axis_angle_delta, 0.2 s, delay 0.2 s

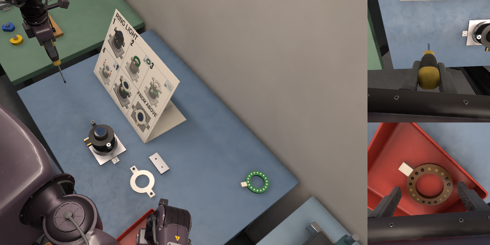R 197 -319 910, -3 2 -100, 62 -78 -4, 96. L 384 308 1181, 0 0 -100, -35 -94 0, 28. Base. Camera 73 -474 1937, 43 32 -85, 64 -77 4

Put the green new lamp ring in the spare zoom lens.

right position: 2.6 -0.6 4.1; rotation: 0.49 0.68 0.54 6.2
left position: 0.0 0.0 0.0; rotation: -0.98 -0.20 0.01 0.1; gripper: 0.0
base: 0.0 0.0 0.0
